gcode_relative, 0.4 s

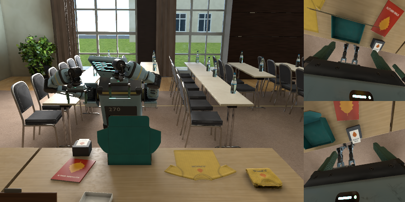R 408 -268 407, 0 0 -100, -2 -100 0, 110. L 497 37 473, 0 0 -100, 0 -100 0, 110. Base. Camera 2166 221 941, -96 2 -29, 1 100 1

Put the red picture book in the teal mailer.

T1 G91 G1 X41.7 Y1.8 Z-63.3 A-0.1 B0.3 C-2.5 S110.0
